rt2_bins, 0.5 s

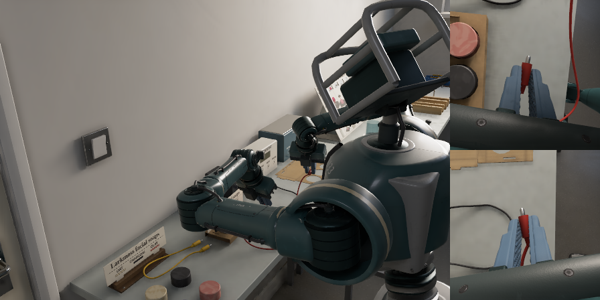R 370 -408 980, 10 -48 -87, -98 -21 0, 11. L 418 -187 947, -5 -50 -87, -100 8 1, 11. Base. Camera -174 842 1604, 54 -75 -37, -82 -57 -4

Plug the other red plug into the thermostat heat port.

0 135 139 156 128 128 180 254 129 142 165 128 127 192 254 128 128 128
